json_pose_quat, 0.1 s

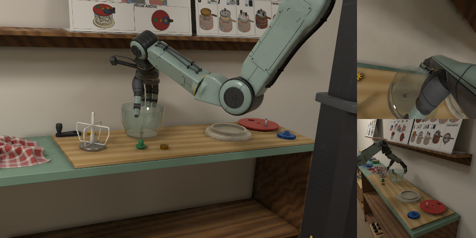R 632 234 931, 0 0 -100, 87 -50 0, 115, tips 21 -29 140, 28 135 143, 5 135 146, -16 131 144. Camera -775 794 1303, 86 -43 -25, -43 -90 7
{"arm": {"position": [0.632, 0.234, 0.931], "rotation": [0.002, 0.865, 0.501, 0.000], "gripper": 0.115, "thumb": [0.021, -0.029, 0.140], "index": [0.028, 0.135, 0.143], "middle": [0.005, 0.135, 0.146], "ring": [-0.016, 0.131, 0.144]}}

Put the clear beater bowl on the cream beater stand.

{"arm": {"position": [0.627, 0.179, 0.941], "rotation": [0.002, 0.861, 0.508, 0.000], "thumb": [0.015, 0.001, 0.148], "index": [0.027, 0.108, 0.150], "middle": [0.007, 0.114, 0.149], "ring": [-0.016, 0.122, 0.146]}}
